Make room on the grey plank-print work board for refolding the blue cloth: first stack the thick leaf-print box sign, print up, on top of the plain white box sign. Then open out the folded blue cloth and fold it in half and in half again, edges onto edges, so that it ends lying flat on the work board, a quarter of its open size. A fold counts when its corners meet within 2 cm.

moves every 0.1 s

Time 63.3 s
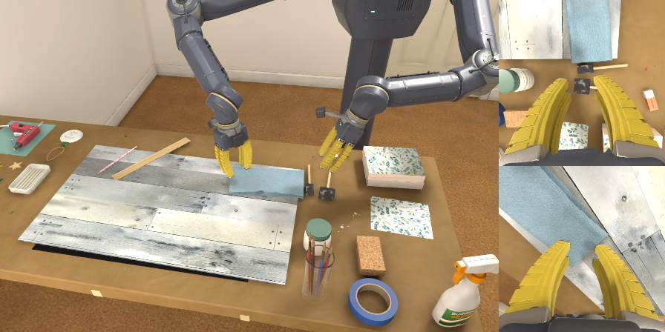C540 R488697482510599494413505452041e450600556 L559682472461592496509508599042e664624499

R495504510506541505500 L547488504505501490500
R495504510506536504500 L540489504504501491500
R496503508505528503500 L529492503504501493500
R498501504503518502500 L519495502
R499501502501509501500 L509499501502500498500
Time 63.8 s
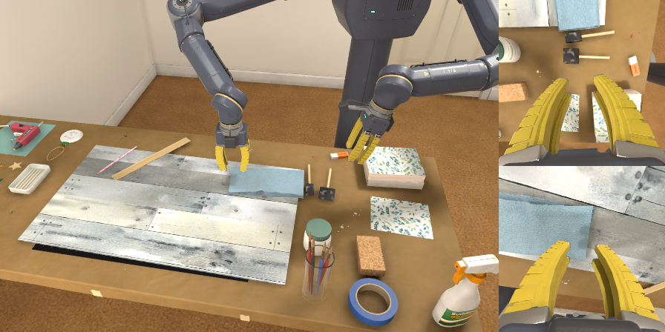C540 R486699486501600500400501509041e450601556 L577677474473596502511501599042e676615495

hold
hold
L500500500
R500501499
R501508499
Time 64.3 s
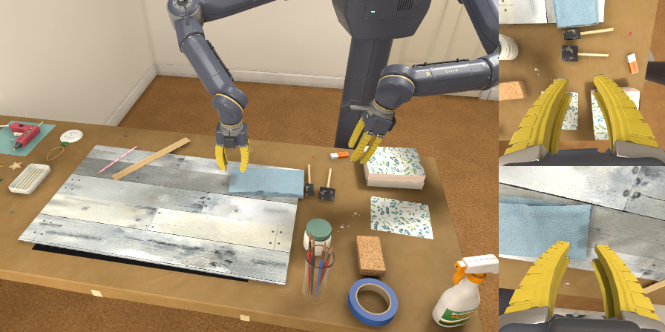C540 R485699487500600500401500511041e450601556 L578677474474597503510500599042e677615495

R501517499
R502523500
R502525500
R501520500
R500512500
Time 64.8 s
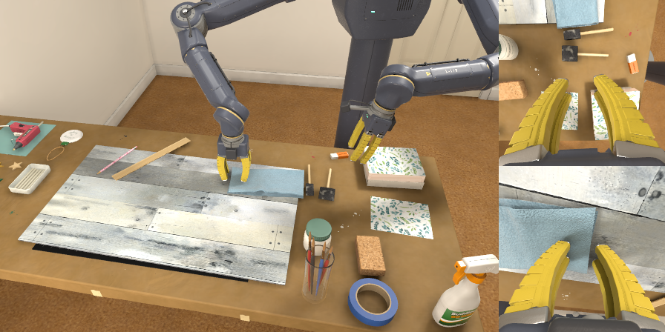C540 R486709486501600500401501511041e452609554 L578677474474597503510500599042e676615495

R499506500500500501500
R499506500
hold
hold
R499505501501500501460
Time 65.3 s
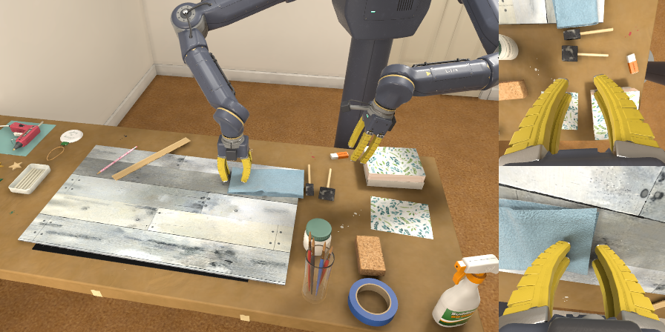C540 R486710486501600500401501511041e452609554 L578677474474597503510500599042e676615495

R499505501501500501460
R499505501500500502460
hold
R499505501500500502460
hold
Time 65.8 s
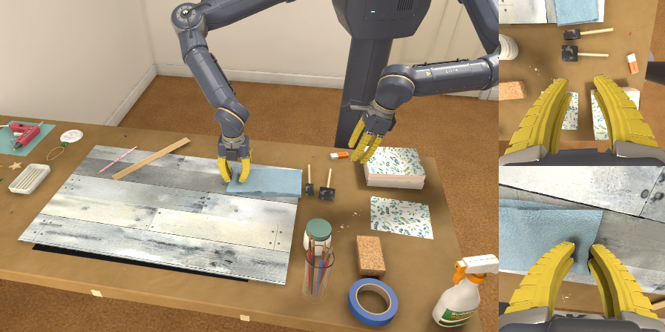C540 R487710486501600500401501511019e453609554 L578677474474597503510500599042e677615495

R498505501501500501500
hold
hold
hold
hold
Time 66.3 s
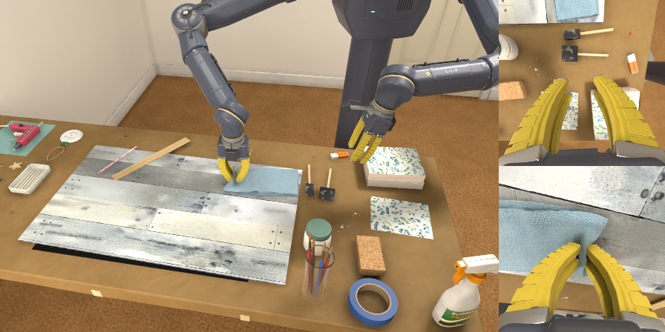C540 R486710486500600500401500511004e453610554 L578677474474597503510500599042e676615495

hold
R499498501
R497493500
R493491500
R491490501
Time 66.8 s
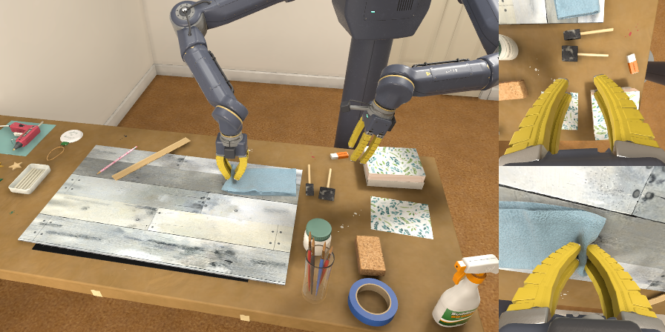C540 R484707486500600500401500511004e452608554 L578677474474597503510500599042e676615495

R497483500
R506475499
R515469498
R523468498
R529470496
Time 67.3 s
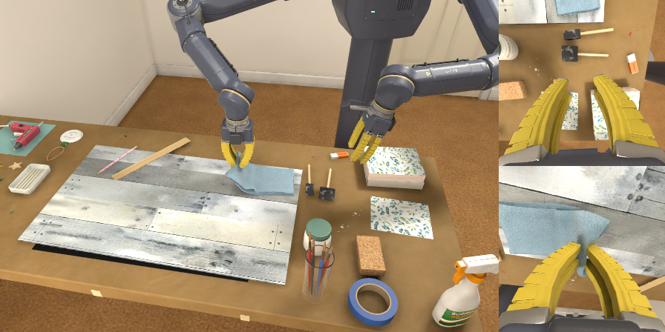C540 R491693485500600500401500511004e451601554 L578677474474597503510500599042e676615495

R534474496
R539483496
R541492495
R540506495
R537517496
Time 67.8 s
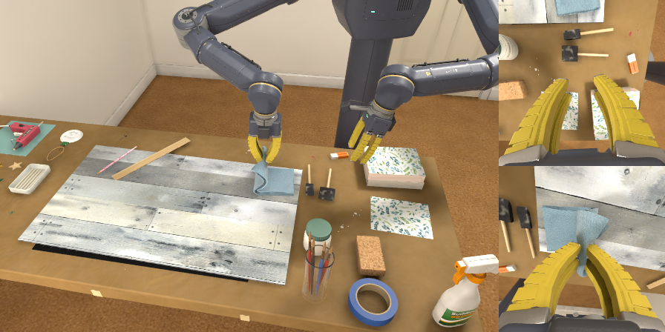C540 R512689483500600501401500511004e455610547 L578677474474597503510500599042e676615495

R531524497
R525527497
R519528498
R513527499
R508521500
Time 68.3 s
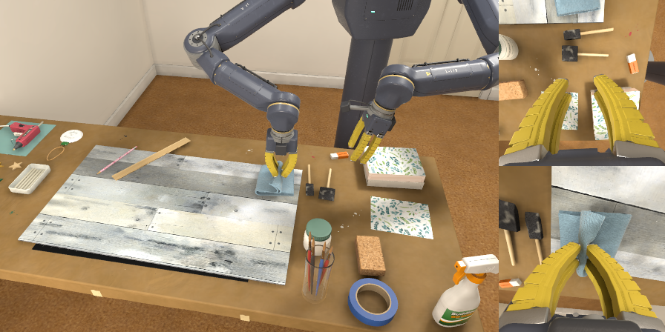C540 R523703482500600501401500511004e463624541 L578677474474597503510500599042e676615495

R505514500
R503507500
hold
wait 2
R500500500500500500540
hold
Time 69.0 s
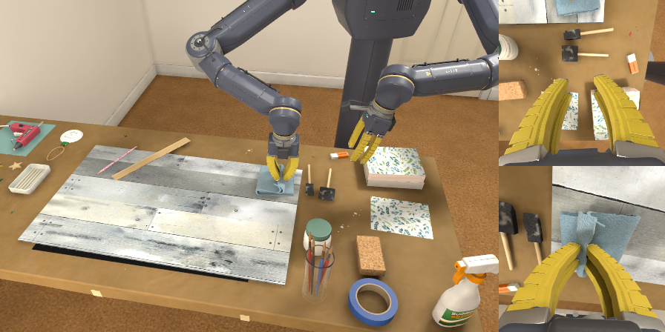C540 R524705482500600500401500511004e464627541 L578677474474597503510500599042e676615495

hold
hold
hold
hold
hold
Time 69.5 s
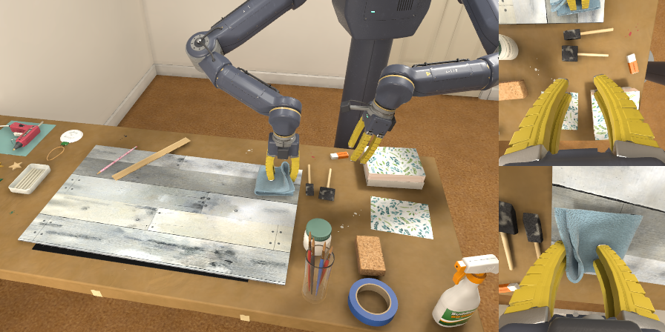C540 R524705482500600500401500511045e464627541 L578677474474597503510500599042e676615495

hold
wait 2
R501497499
R503494499
R504489499
R505484500
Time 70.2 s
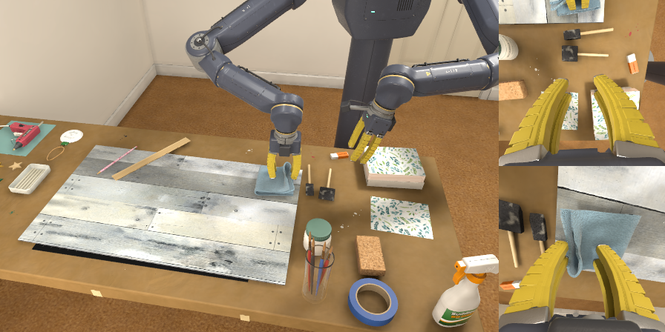C540 R525702482500600500401500511045e464626540 L578677474474597503510500599042e676615495

R506476499
R507468497
R507461495
R508459493
R507463493
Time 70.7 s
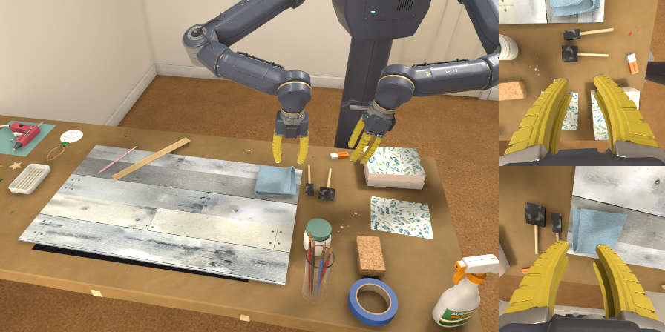C540 R529683479500600500401500511045e463619535 L578677474474597503510500599042e676615495

R505469494
R503478496
R502486497
R501494498
hold
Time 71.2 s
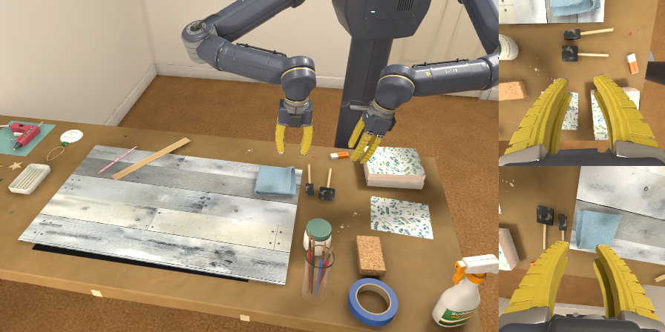C540 R531674478500600500401500511045e464614532 L578677474474597503510500599042e676615495

hold
R499504500500492500511
R497509500500482500500
R496516499500472499500e501512507
R495521499500464499500e502515508
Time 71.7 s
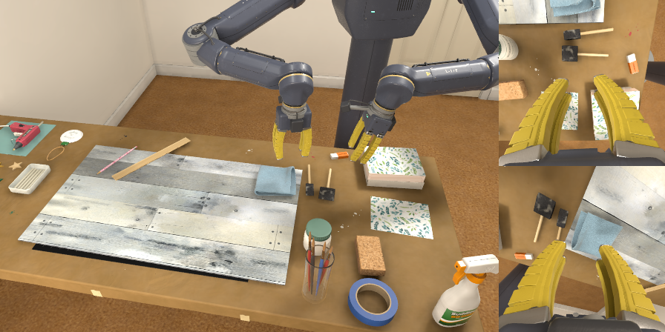C540 R529679477501600501402501479057e464617533 L578677474474597503510500599042e677615495

R494524500500458500500e502515508
R494524500499455500500
R494524499499454500500
R493525499499454500500
R494523499499457500500
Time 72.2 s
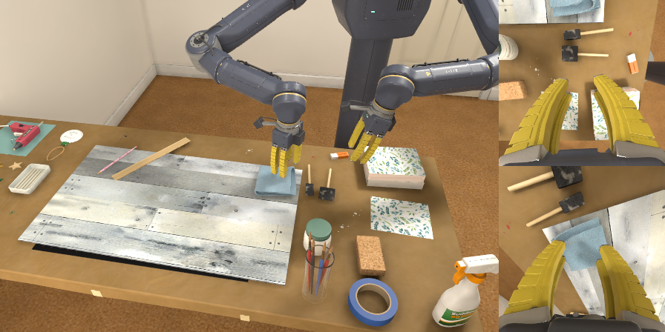C540 R526693477500600501450501414057e465624537 L578677474474597503510500599042e677615495

R495520500499462500500
R497514500499472500500
R497509500500483500500
R499504500500492500500
R500502500500497500500
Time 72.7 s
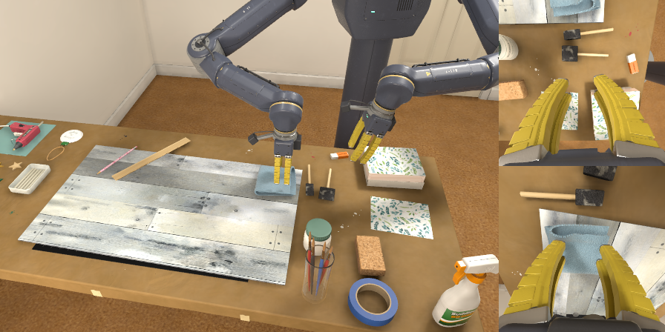C540 R524698477500600500485500401057e465627539 L578677474474597503510500599042e676615495

R500500500
hold
R500501500
R500508501e502507503
R500514502
R500515503
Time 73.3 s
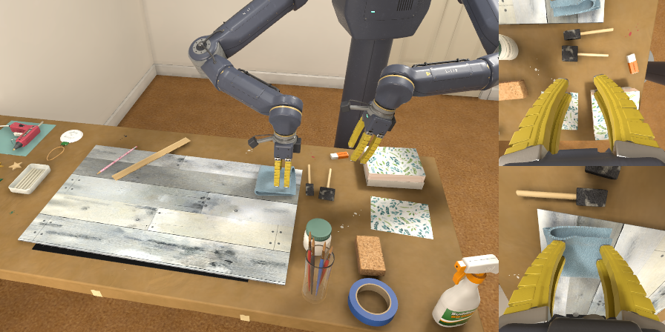C540 R524702477500600500485500401057e466630540 L578677474474597503510500599042e676615495

R500513503
R501511503
R501509502
R501505502500499500500
R500502503500497500500
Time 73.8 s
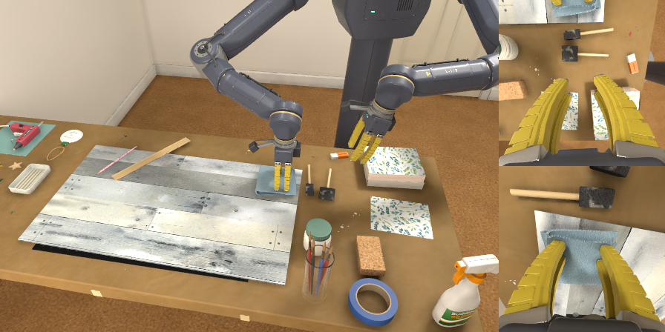C540 R525706479500600500486500401057e467632541 L578677474474597503510500599042e676615495

R500501504500496500500
R500501504500495500500
R500501503500495500500
R500501502500496500500
hold
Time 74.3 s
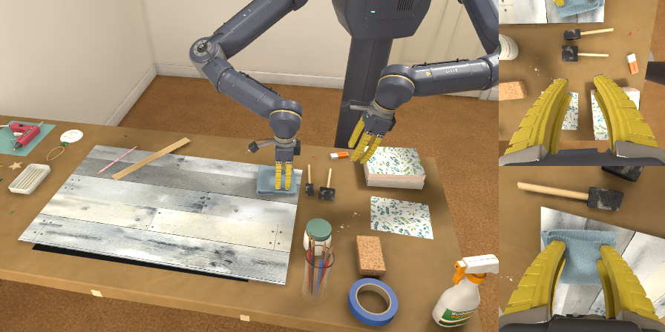C540 R525707480500600500494500400057e466631542 L578677474474597503510500599042e676615495

R500501501
hold
hold
R500499500
R500497500
R500498501500499500500
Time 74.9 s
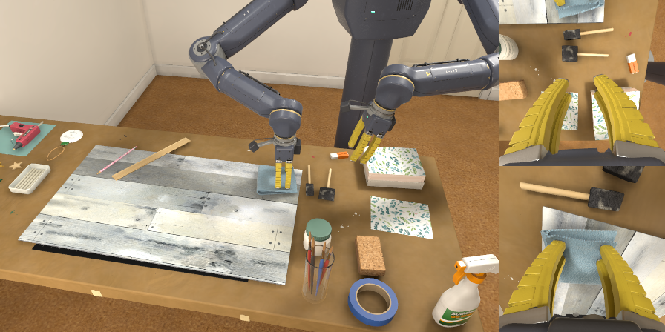C540 R525706480500600500494500400057e466631542 L578677474474597503510500599042e676615495

R500499502500498500500
R501500503500497500500
R501499503500497500500
R500496502
R500493501
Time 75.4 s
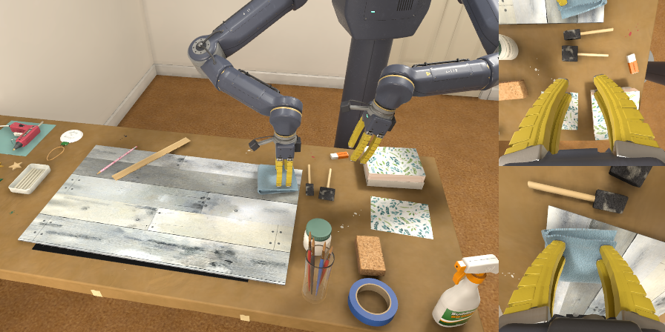C540 R525705482500600500498500400057e465630542 L578677474474597503510500599042e676615495

R500487500
R501481499
R505473495
R510468490500501500500
R507478492
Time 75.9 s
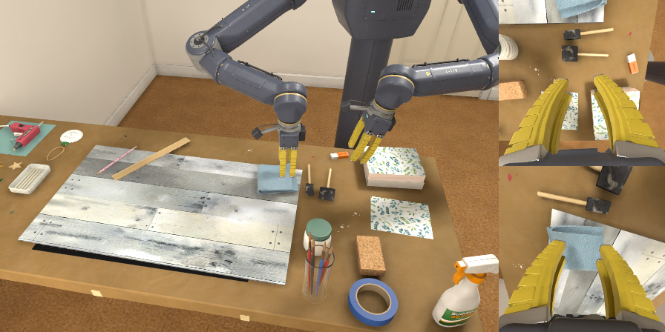C540 R528692479500600499497499400057e465625539 L578677474474597503510500599042e676615495

hold
hold
R501501501500508500493
R501501501500517500500
R502503502500527500500
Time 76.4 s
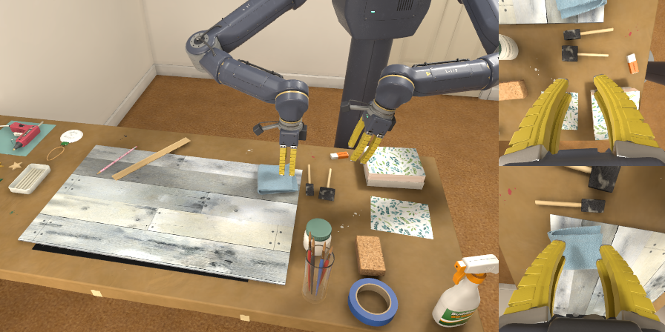C540 R528692479500600500480500402057e465625538 L578677474474597503510500599042e676615495

R502504503500535500500
R503505504500540500500
R503505504500543500500
R503505504500545500500
R503505504500544500500e501504501
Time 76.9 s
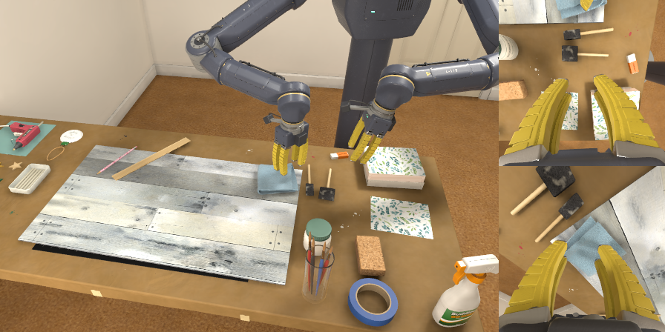C540 R529694481500600499417500444051e465625537 L578677474474597503510500599042e676615495

R503505504500540500500e501505502
R503504504500536500500
R502503503501527500500
R501502502501517499500
R501501501500508499500
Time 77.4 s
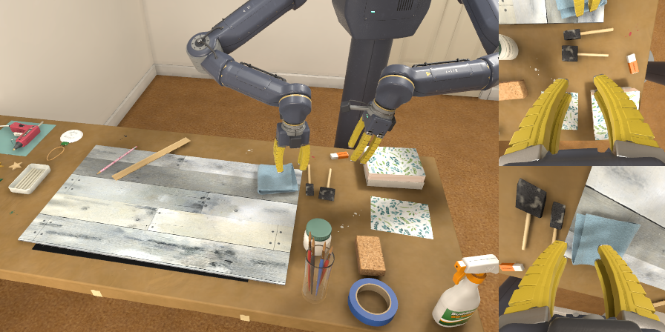C540 R530696483500600500400500492051e465626538 L578677474474597503510500599042e676615495

hold
hold
hold
R500506499500500503500
R500511499500500505500
R500516499499500507500
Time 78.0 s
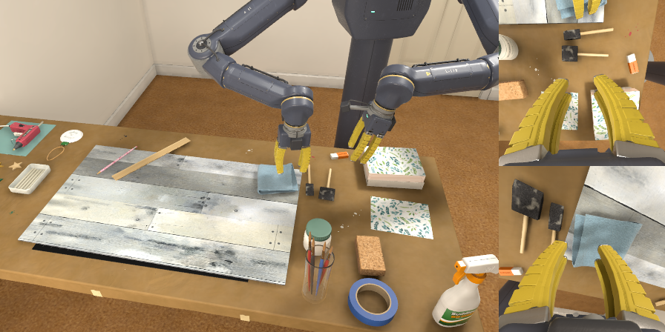C540 R531698483497600500400497492051e467628537 L578677474474597503510500599042e676615495

R499518499499500508500
R500517500500500506500
R500513500500500504500
R500510500
R500508500
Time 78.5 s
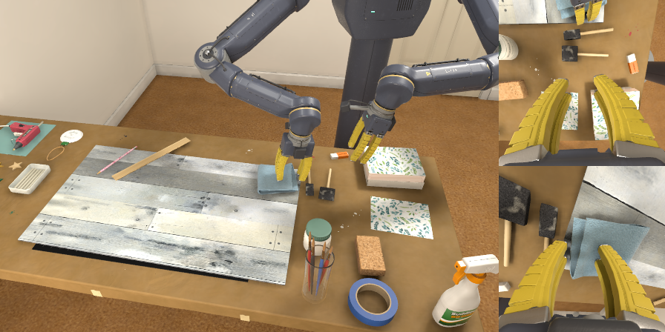C540 R531706483488599499401487492051e471633535 L578677474474597503510500599042e676615495

hold
R500501500
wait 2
R500500500500500500460
R500500500500500500460
R500500500500500500460
hold
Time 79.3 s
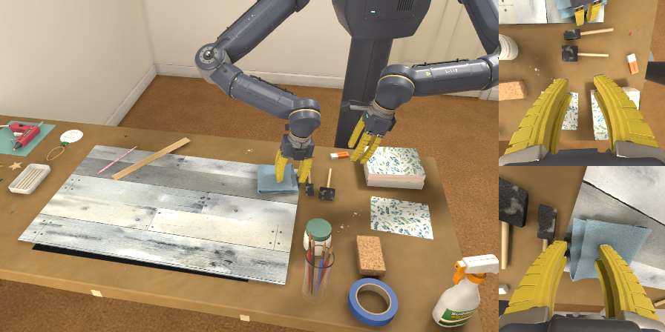C540 R531707482487599499401487493050e471634535 L578677474474597503510500599042e676615495

hold
R500501500500500499460
R500501500500500499490
R500500500500500500490
R500500500500500500494
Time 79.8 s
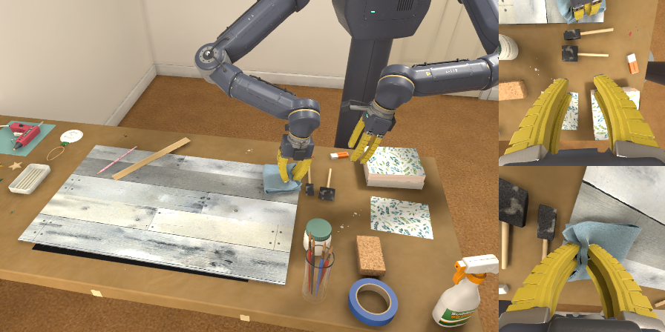C540 R531707482488599499401488493009e471634535 L578677474474597503510500599042e676615495

R501500500500500500495
hold
R500501500500500500491
R499501500500500500490
R500500500500500500495
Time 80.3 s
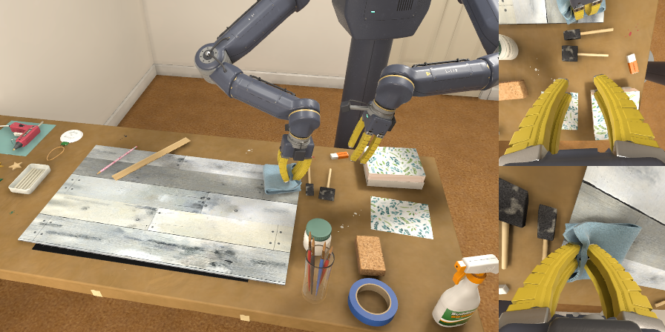C540 R531707482488599499401488493006e471634535 L578677474474597503510500599042e676615495

hold
R500500500500500500495
R500501500500500500494
R500501500500500500494
hold
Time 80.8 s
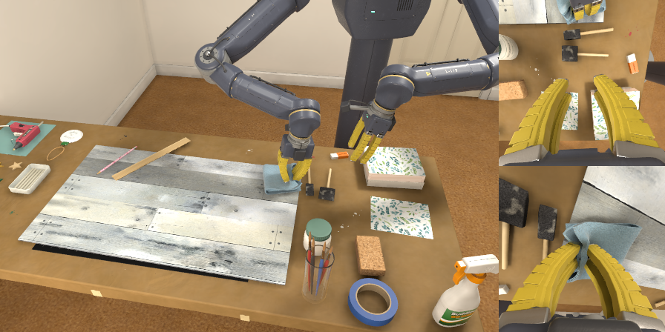C540 R531707482488599499401488493006e471634535 L578677474474597503510500599042e676615495

hold
hold
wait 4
R498491500
R495482500500500499500
R488473499500500498500
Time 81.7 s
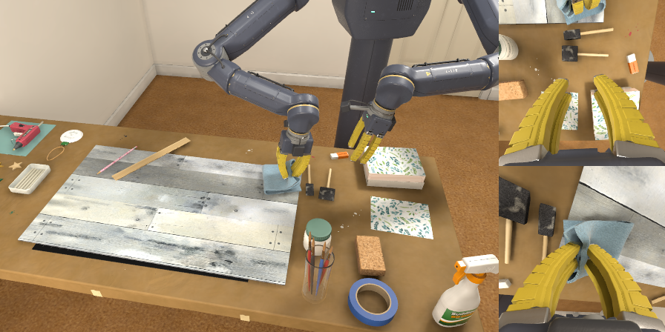C540 R529702483489599499401489493006e469631535 L578677474474597503510500599042e676615495

R482467498500500497500
R475467497500500496500
R468470497501500496500
R462479497501500495500
R458488497501500495500
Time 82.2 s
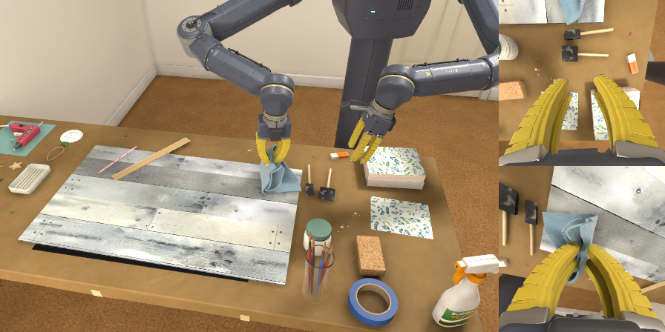C540 R513688481496600500400496492006e458615542 L578677474474597503510500599042e677615495

R457501497500500496500
R459512496500500497500
R462521497
R465526498
R470527498
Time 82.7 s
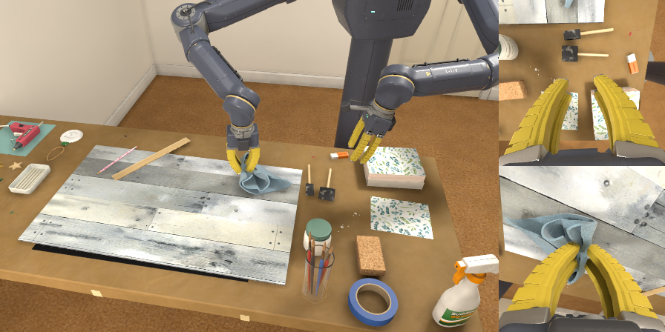C540 R492697479500600500400500492006e453608550 L578677474474597503510500599042e677615495

R472526498
R476523498
R479519498
R483514498
R486509499
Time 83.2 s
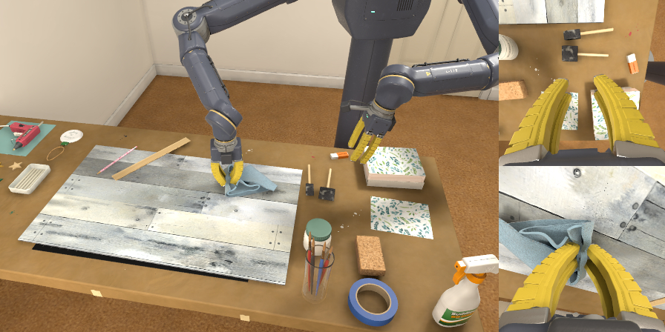C540 R480707478500600500400500492006e454611551 L578677474474597503510500599042e677615495

R492504500
hold
hold
hold
R501499500500500500518
R502497500
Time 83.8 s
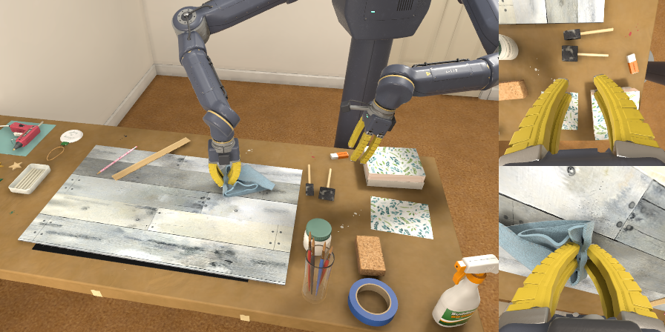C540 R479707478500600500400500492006e454611552 L578677474474597503510500599042e676615495

R502497500
R501497500
R501498500
R501499500500500500497
hold
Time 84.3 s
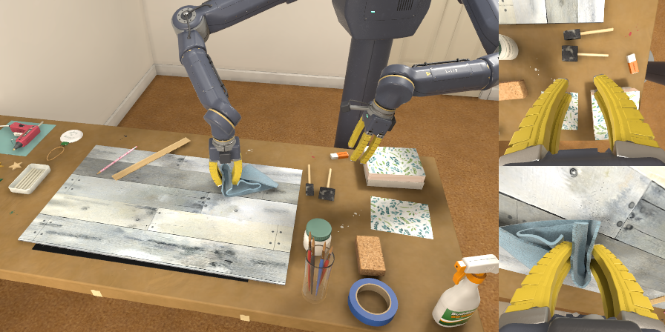C540 R480706478500600500400500492026e454610552 L578677474474597503510500599042e676615495

hold
hold
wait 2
R498498500
R497496500
R497494499
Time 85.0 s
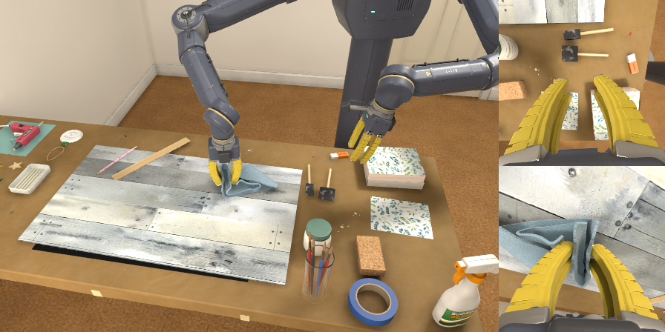C540 R479705478500600500400500492024e453610552 L578677474474597503510500599042e676615495

R498495499
R499497500
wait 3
R500500500500500500490
R500500500500500500490
R500500500500500500490
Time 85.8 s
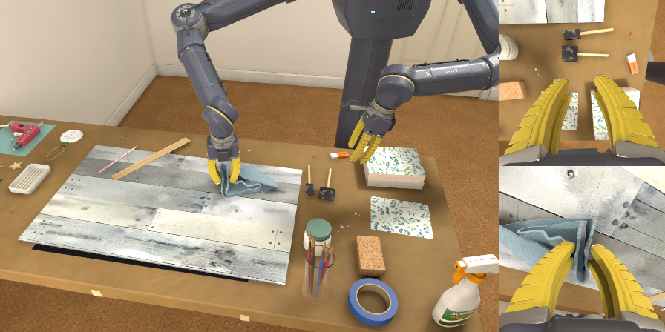C540 R479704478500600500400500492024e453609552 L578677474474597503510500599042e676615495

hold
R500500500500500500492
R500500500500500500492
R500500500500500500492
R500500500500500500493
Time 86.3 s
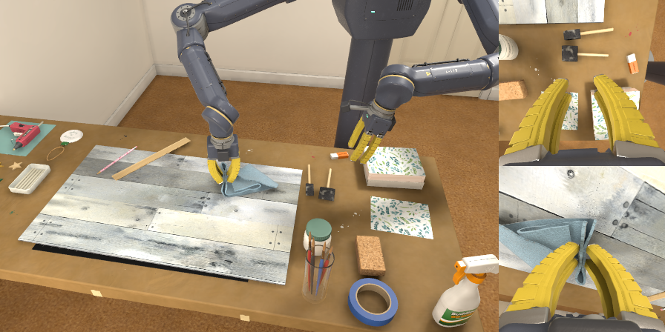C540 R479704478500600500400500492009e453609552 L578677474474597503510500599042e676615495

R500500500500500500495
hold
hold
hold
hold
R500500500500500500490
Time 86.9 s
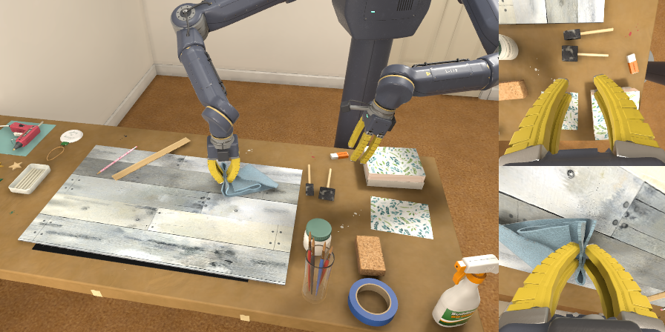C540 R479704478500600500400500492004e453609552 L578677474474597503510500599042e676615495

hold
hold
hold
R501490500500501500500
R503480500
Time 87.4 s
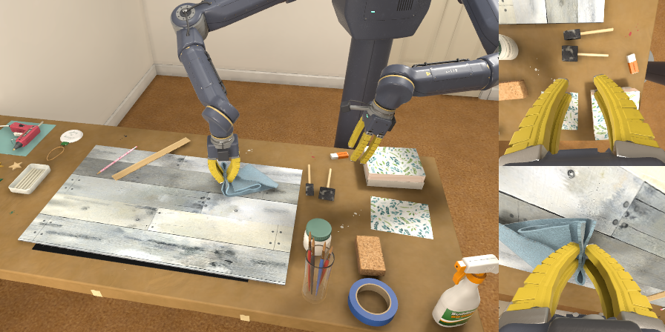C540 R479702478500600500400500493003e453608552 L578677474474597503510500599042e676615495

R506468500500502500500
R510461500
R514457499500502499500
R518456498501503499500
R523457498501503500500
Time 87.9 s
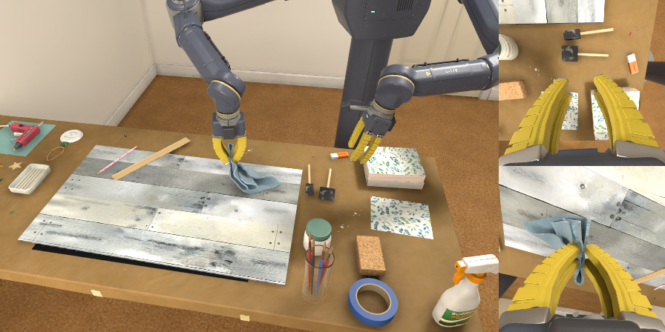C540 R485682478500600499400500497003e450598553 L578677474474597503510500599042e676615495

R528459497501503500500
R531461497501504499500
R534462496501504499500
R535463496500503500500
R535464496500503500500
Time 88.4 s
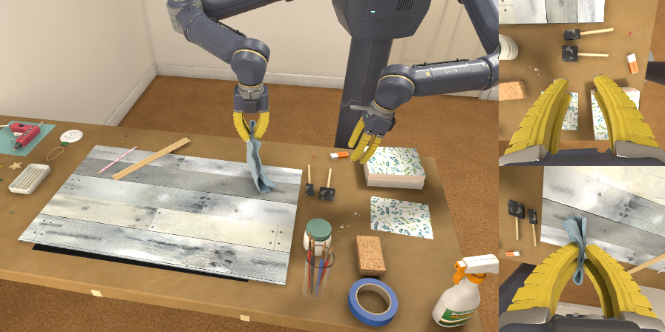C540 R502660476500600499400500503003e452598547 L578677474474597503510500599042e676615495

R536468497501504500500
R538472497501504500500
R538478496500504500500
R536484497500504499500
R528491498501503499500e513506479
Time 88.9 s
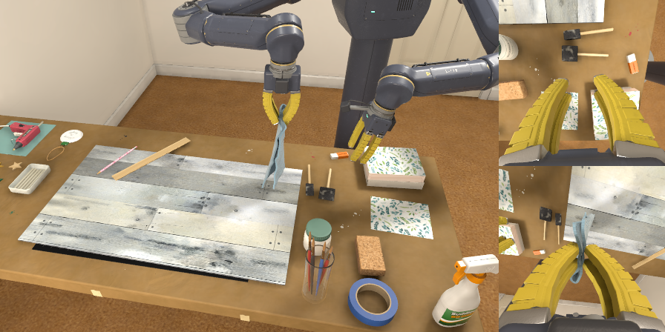C540 R522646475500600499400500510003e459601532 L578677474474597503510500599042e676615495

R518495499501502500500e509506485
R509498499
hold
hold
hold
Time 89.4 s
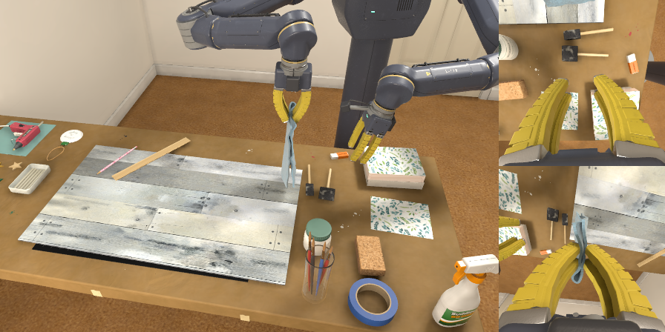C540 R527645474500600500401500511003e462602528 L578677474474597503510500599042e676615495

hold
hold
hold
hold
hold
